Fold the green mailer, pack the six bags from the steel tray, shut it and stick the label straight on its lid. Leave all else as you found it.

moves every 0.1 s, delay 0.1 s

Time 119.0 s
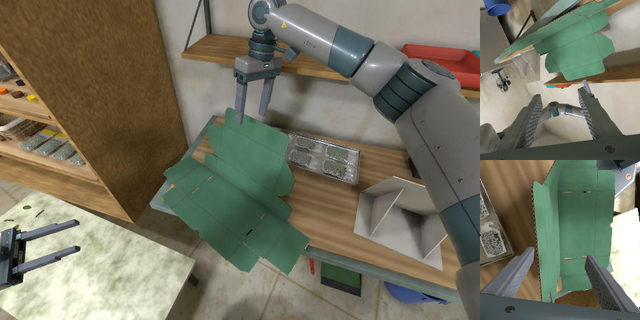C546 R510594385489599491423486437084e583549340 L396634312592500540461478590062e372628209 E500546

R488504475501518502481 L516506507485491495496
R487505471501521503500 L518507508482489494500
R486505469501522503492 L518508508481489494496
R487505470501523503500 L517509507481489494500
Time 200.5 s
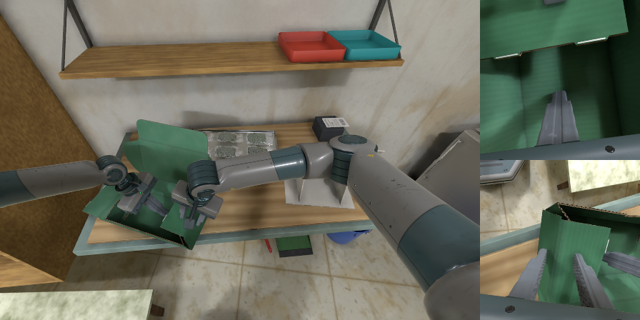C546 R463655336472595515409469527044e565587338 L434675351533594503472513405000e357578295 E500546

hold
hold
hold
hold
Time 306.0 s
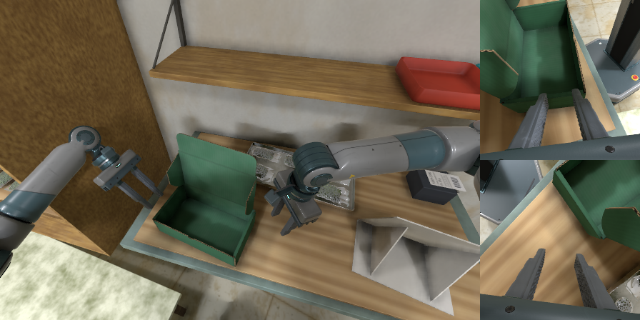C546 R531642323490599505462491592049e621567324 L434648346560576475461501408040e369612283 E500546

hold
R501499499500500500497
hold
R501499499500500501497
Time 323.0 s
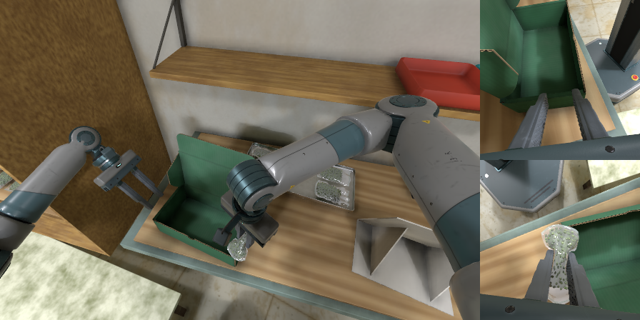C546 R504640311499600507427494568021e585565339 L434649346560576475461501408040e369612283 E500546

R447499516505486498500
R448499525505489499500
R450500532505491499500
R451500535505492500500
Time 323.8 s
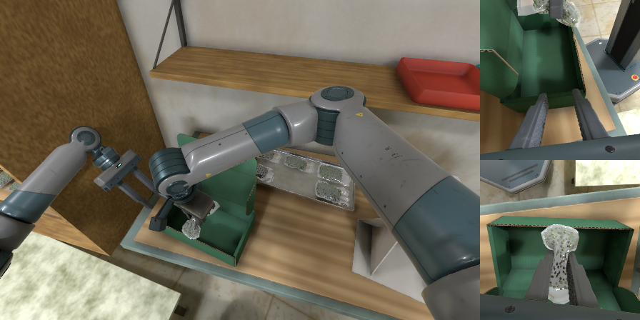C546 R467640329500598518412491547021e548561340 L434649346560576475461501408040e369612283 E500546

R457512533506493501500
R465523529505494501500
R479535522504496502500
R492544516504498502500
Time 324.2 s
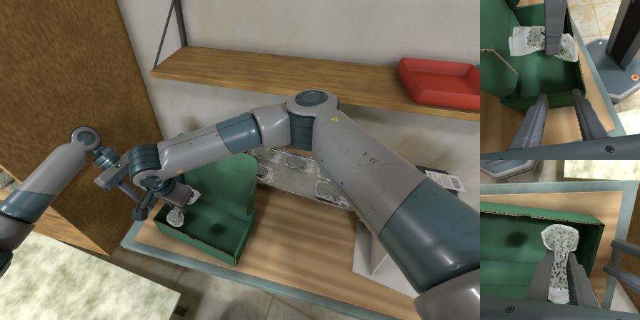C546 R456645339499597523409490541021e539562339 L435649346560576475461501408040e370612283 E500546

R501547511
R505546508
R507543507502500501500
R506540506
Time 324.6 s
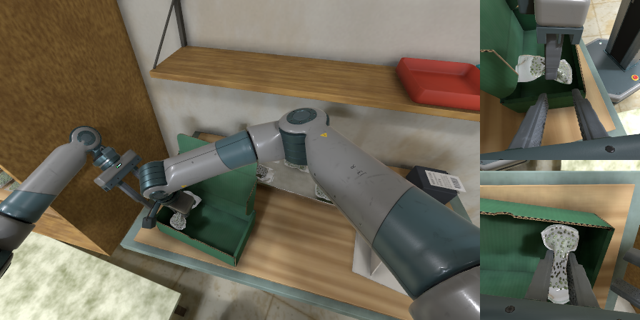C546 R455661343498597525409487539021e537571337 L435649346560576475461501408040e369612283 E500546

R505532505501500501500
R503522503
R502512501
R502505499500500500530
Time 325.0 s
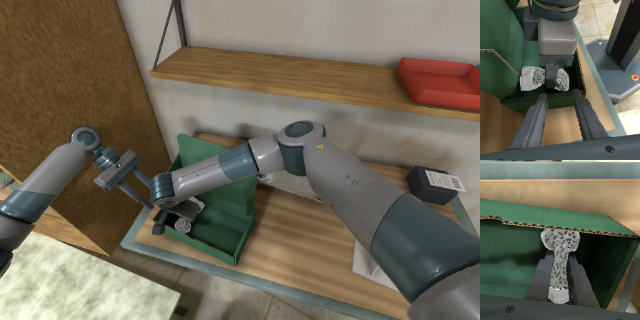C546 R456671345497596526409487539021e538578335 L435649346560576475461501408040e369612283 E500546

R501501499
hold
hold
hold
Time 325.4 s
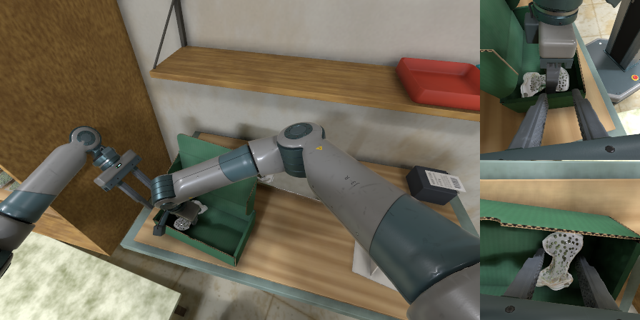C546 R456672345497597526409487539051e538579335 L435649346560576475461501408040e369612283 E500546

hold
hold
hold
R502499499
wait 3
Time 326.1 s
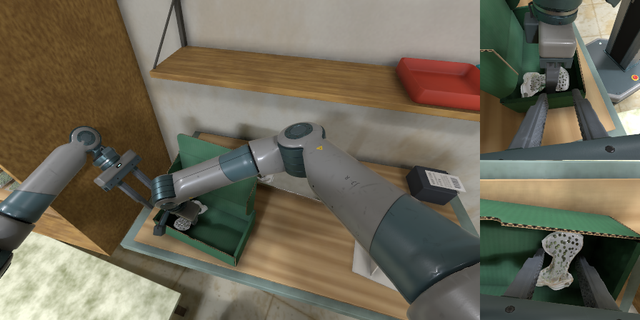C546 R456672345497597526409487539051e538579335 L435649346560576475461501408040e369612283 E500546

R501492498
R500484496
R500471493499500499500
R500462491
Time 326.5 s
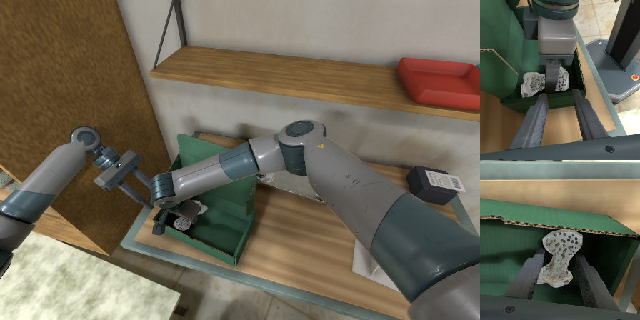C546 R456668344497597526409487539051e538577336 L435649346560576475461501408040e369612283 E500546

R499453489498500498500
R501450487498500498505
R510453482497502498500
R523462477496504499500
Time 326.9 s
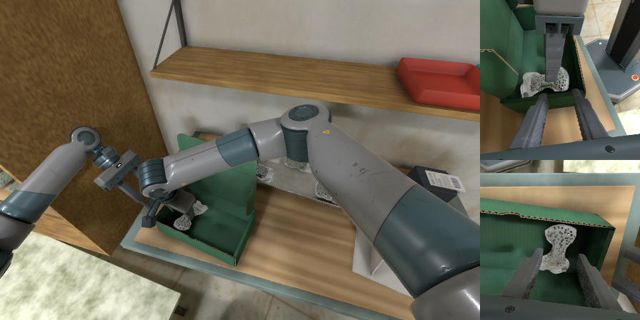C546 R456653340499597524409490540056e538567338 L435649346560576475461501408040e369612283 E500546

R537475473496506500500
R546485471495508501500
R551493469495508501500
R553497467495509502500
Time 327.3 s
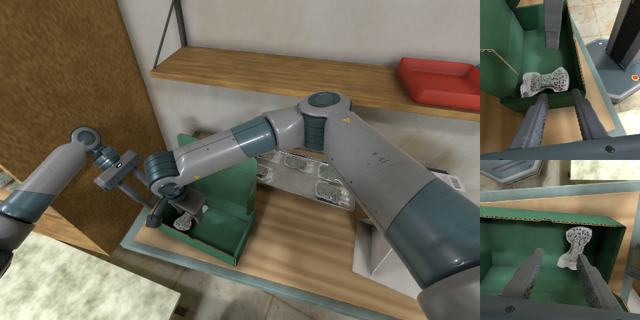C546 R469646331500598519412491547056e550564341 L435649346560576475461501408040e369612283 E500546

R553499466495509502500
R554499466495509502503
R555499466495510502500
R557499468494510502505
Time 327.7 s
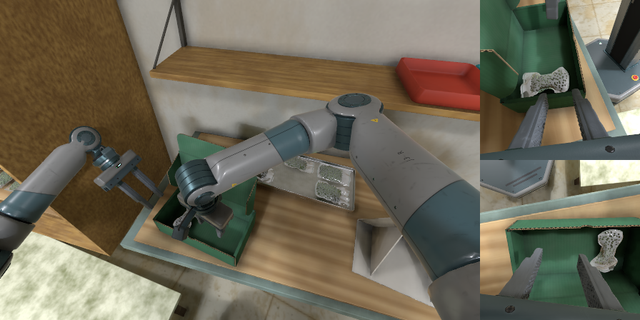C546 R487646320499599514418491556059e566566341 L434649346560576475461501408040e369612283 E500546

R559500475494513503500
R560500483494516504504
R559500495495519505500e573504484
R556499504496521505504
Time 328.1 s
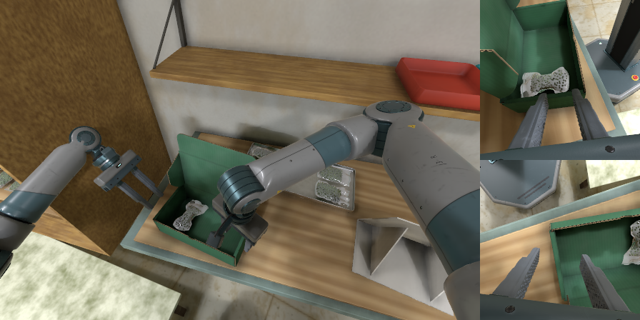C546 R506645314496600509429491570067e587568338 L434649346560576475461501408040e369612283 E500546

R553498512496522506500
R551498517497523506503
R550499521497523506500
R550501524497523506504
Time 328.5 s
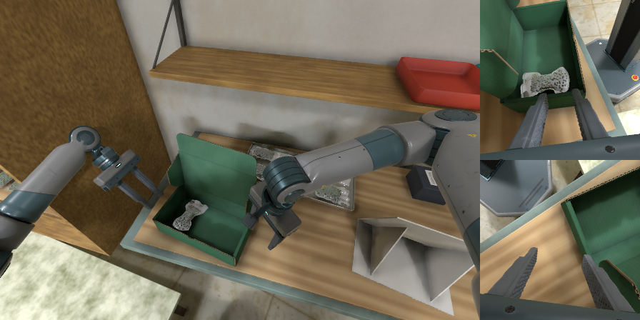C546 R523645320491599506450490586074e612568329 L434648346560576475461501408040e369612283 E500546

R547503529497522507500
R545504534498522507503e555497461
R542507540498522507500e546497464
R540509544498523507503
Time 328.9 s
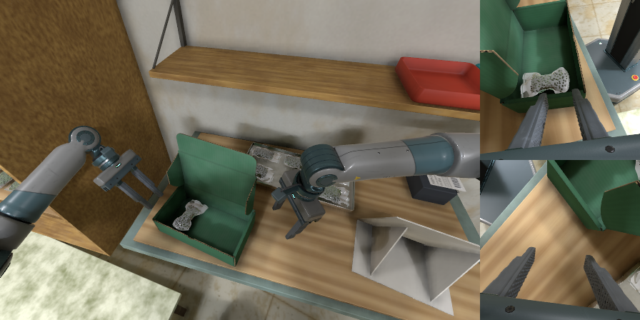C546 R536646329485599506472490595081e628568319 L434648346560576475461501408040e368612283 E500546

R538511546499522507500
R537512547499522507500
R538512546499521507500
R539512546499521507504
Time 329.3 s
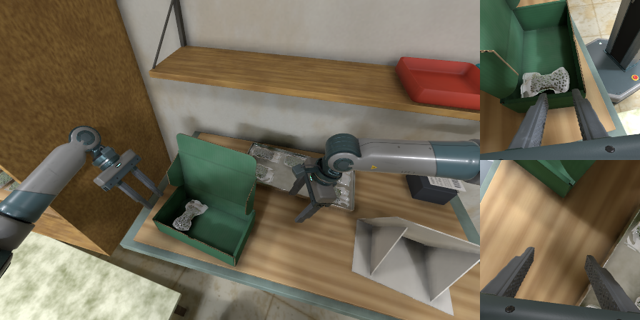C546 R550650347478597508501492600084e641569307 L434648346560576475461501408040e368612283 E500546

R542513542499519506500
R544513539499517506500
R547513534499514506500e513501483
R547514529499512506500
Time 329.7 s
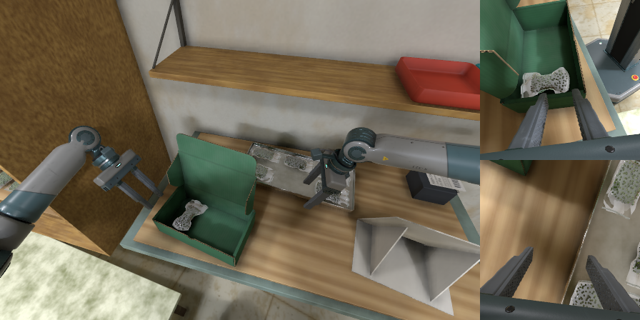C546 R564655360473596511522495598088e646571300 L434648346560576475461501408040e368612283 E500546

R548513526500510505500
R546514522500508505500
R542512519500506504500
R537511516500505504500
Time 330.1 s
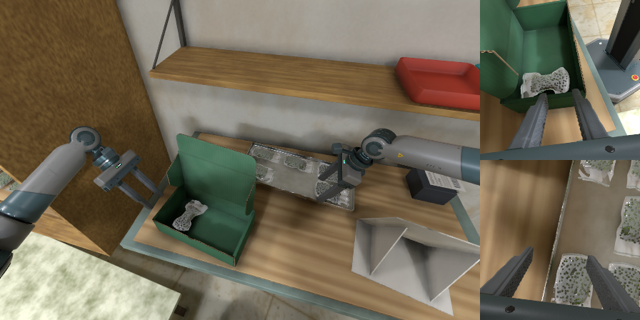C546 R578660368469594513531497595088e649571296 L434649346560576475461501408040e368612283 E500546

R532510514500505503500
R527509512500504502500
R518513509500503502500
R511518506500502501500
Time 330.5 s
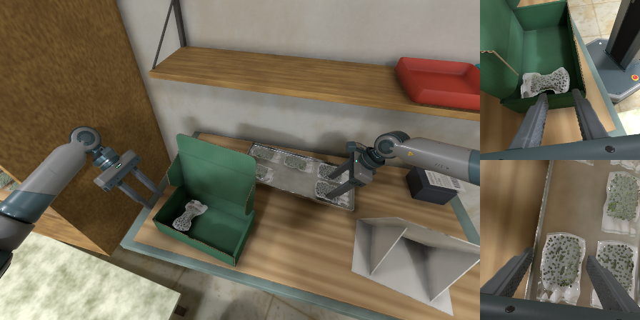C546 R589664373466593514536499593088e650574293 L434649346560576475461501408040e368612283 E500546

R503522503
R499522501
R498519500
R498513500
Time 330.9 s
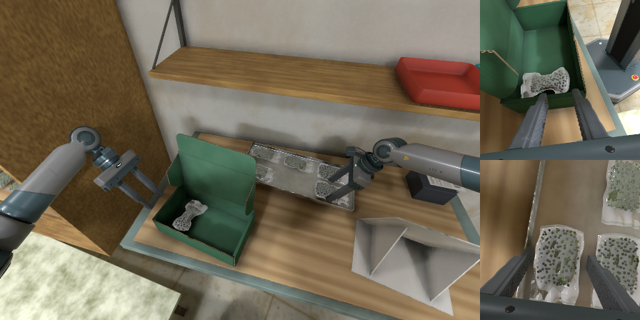C546 R590671374465593514537500593088e649576294 L434649346559577475461501408040e368612283 E500546

R499508499
R499503499
hold
hold
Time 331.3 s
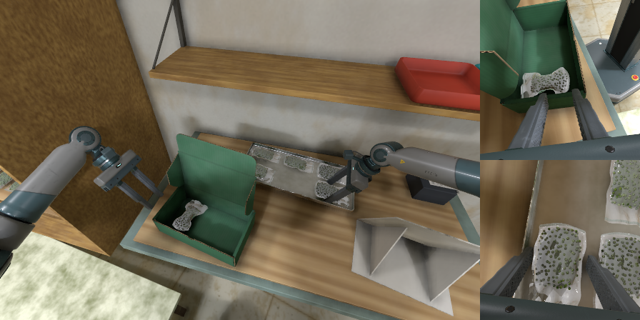C546 R590674375466593514537500593088e648578294 L434649346560576475461501408040e368612283 E500546

R500499499500500500497
R500499499500500500496
R500499499500500500508
R500499499500500500497
hold
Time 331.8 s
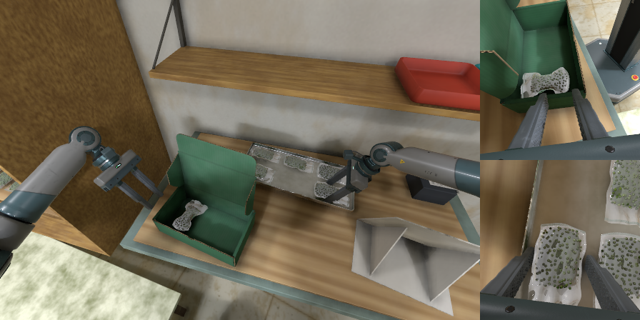C546 R590674375466593514537500593084e648578294 L434649346560576475461501408040e368612283 E500546

R500499499500500500497
hold
R499498499500500500497
hold
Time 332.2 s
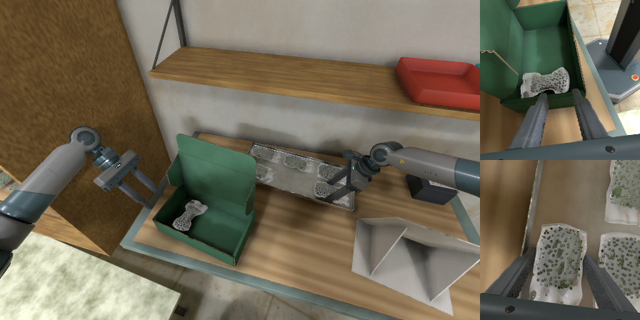C546 R590674375465593514537500593078e648578294 L434649346560576475461501408040e368612283 E500546

R499498499500500500497
R500499499
R500499499500500500497
hold
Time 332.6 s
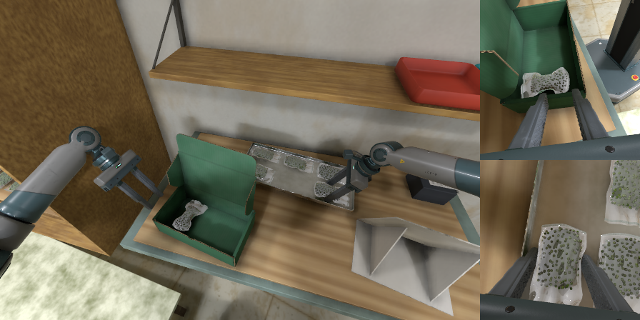C546 R589674375465593514537500593070e648578295 L434649346560576475461501408040e368612283 E500546

R500499499500500500497
hold
R500499499501500500497
hold
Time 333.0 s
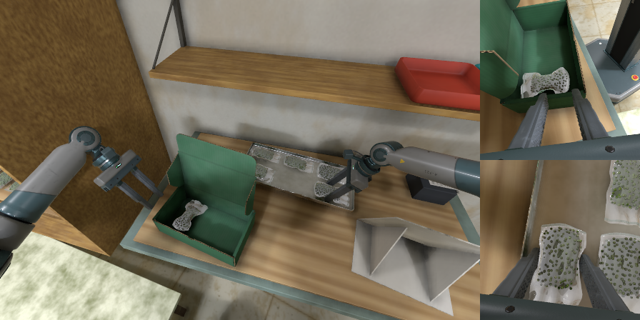C546 R590674375465593514537500593064e648578295 L434649346560576475461501408040e368612283 E500546

R500499499500500500497
hold
R499499499500500500497
hold
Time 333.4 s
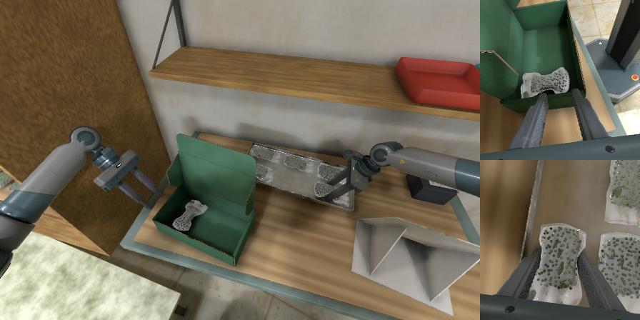C546 R590674375465593514537500593061e648578294 L434649346560576475461501408040e368612283 E500546

R500499499500500500497
hold
R500499499500500500497
hold
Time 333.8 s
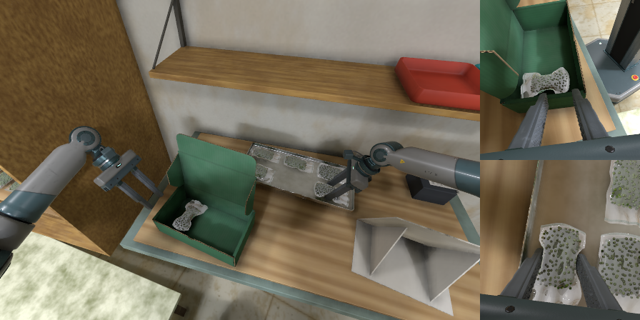C546 R590674375465593514537500593056e648578294 L434649346560576475461501408040e368612283 E500546

R499499499500500500497
R500499499
R500499499500500500497
hold
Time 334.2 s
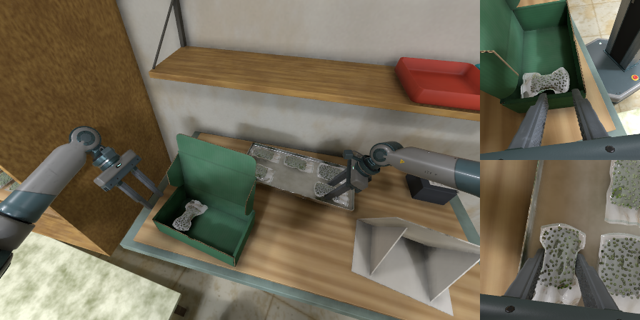C546 R590674375465593514537500593048e648578295 L434649346560576475461501408040e368612283 E500546

R500499499500500500497
hold
R500499499500500500497
hold
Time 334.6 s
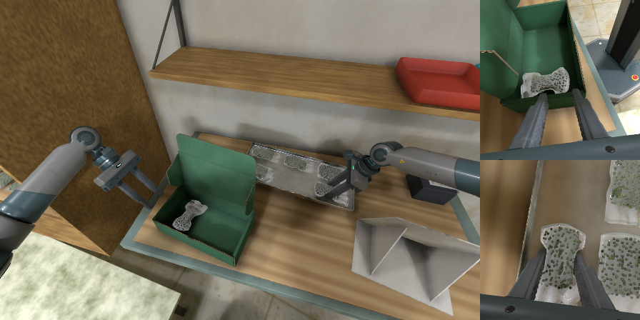C546 R590674375465593514537500593043e648578295 L434649346560576475461501408040e368612283 E500546

R500499499501500500497
hold
R500499499500500500497
hold
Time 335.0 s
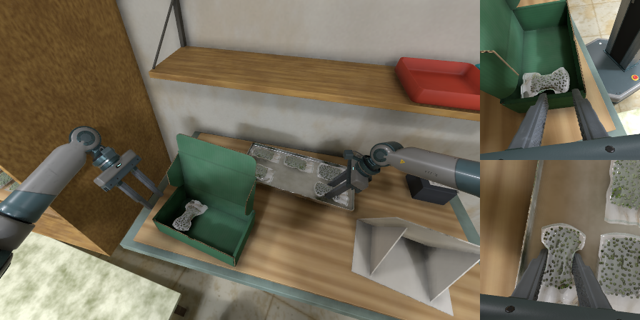C546 R590674375465593514537499593038e648578294 L434649346560576475461501408040e368612283 E500546

R499499499500500500497
hold
R499499499500500500497
R500499499
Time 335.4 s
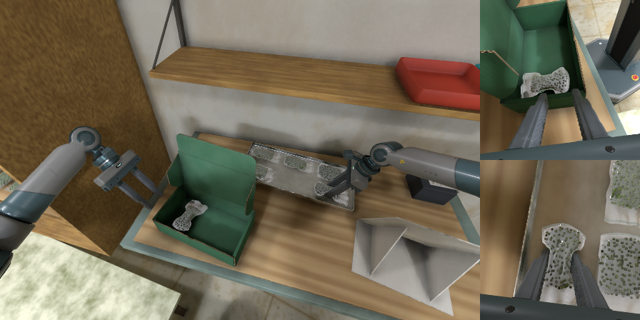C546 R589674375465593514537500593034e648579294 L434649346560576475461501408040e368612283 E500546

R500499499500500500497
hold
R500499499500500500497
hold
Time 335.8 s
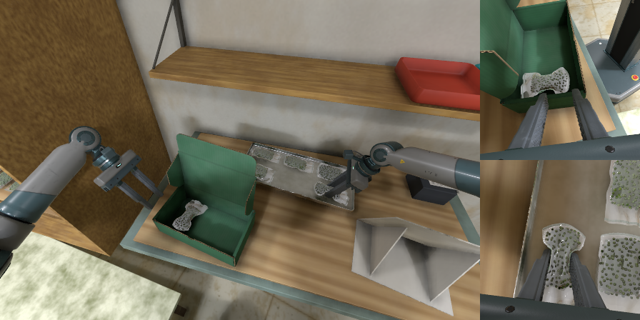C546 R590674375465593514537500593029e648579294 L434649346560576475461501408040e368612283 E500546

R500499499500500500497
hold
hold
hold
hold
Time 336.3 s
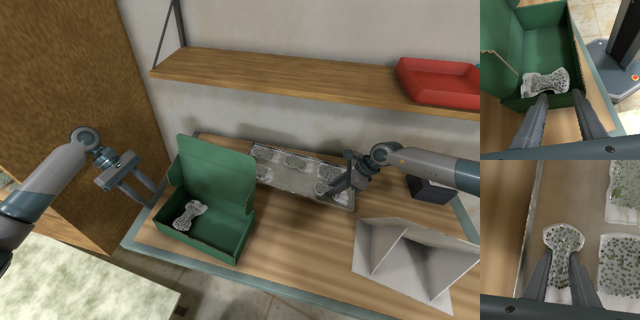C546 R590674375465593514537500593027e648579294 L434649346560576475461501408040e368612283 E500546

hold
hold
R498499499
hold
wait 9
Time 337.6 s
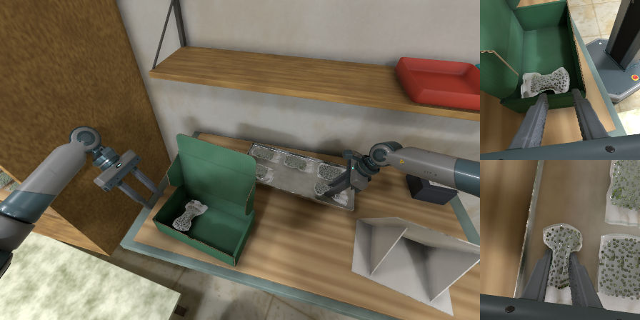C546 R589674375465593514537500593027e648579295 L434649346560576475461501408040e368612283 E500546

hold
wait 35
R500495498
R500489497
R499478495e505487498
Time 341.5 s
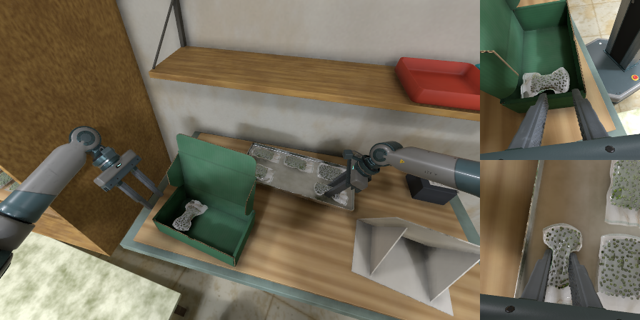C546 R589673374465593514537500593027e648578294 L434649346560576475461501408040e368612283 E500546

R497470492
R488469488501498498500
R479472485501496497500
R467479482501494495500
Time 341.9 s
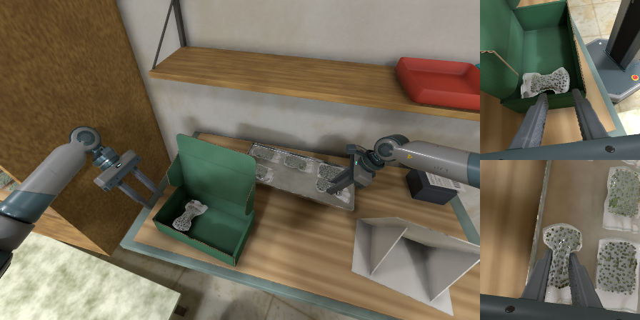C546 R586663371467593514535498594027e651573293 L434648346560576475461501408040e368612283 E500546

R461483480500492495500
R454484478501491494500
R451483474501490494500
R449483469501489493500
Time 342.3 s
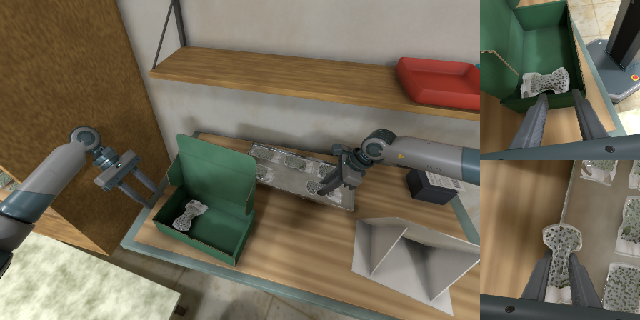C546 R574659365471595513527496596027e649571295 L434649346560576475461501408040e368612283 E500546

R450482465501487493500e483494524
R452483461501485493500e482494524
R455484458501482493500e481494525
R458484455501481493500e480495524
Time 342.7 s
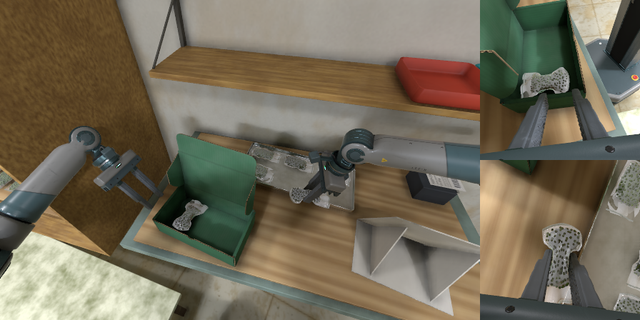C546 R556652352478597510509492599027e643569304 L434648346560576475461501408040e369612283 E500546

R461484453501479493500e478495525
R462484452501479493500e476495526
R462485452501478493500e470496530
R461486453501478493500e464496533
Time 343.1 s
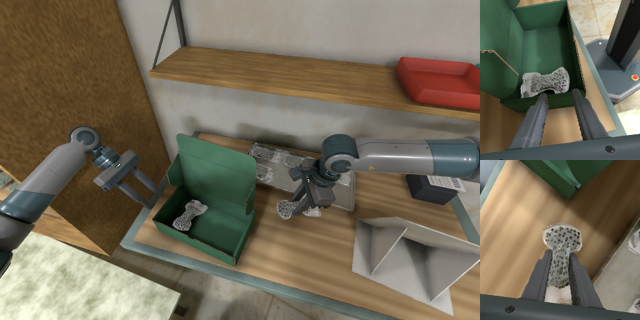C546 R544648339483598508488490599027e638568310 L434648346560576475461501408040e369612283 E500546

R460488455500478493500
R458488458501478493500
R457490460501478493500
R455492465502478494500
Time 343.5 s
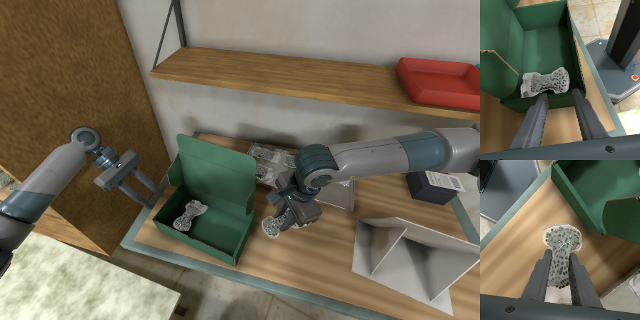C546 R529644323491599505459491591027e619567325 L434649346560576475461501408040e369612283 E500546

R453495470502478494500e431497536
R452497473502477494500
R451499476502477494500
R449499481503478494500
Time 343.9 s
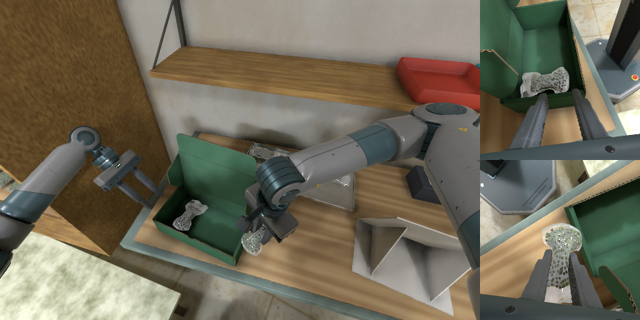C546 R513642313496600506436493577027e595566336 L434648346560576475461501408040e369612283 E500546

R447499489503478495500
R445498503504480495500
R445498516505482495500
R448497528506485495500
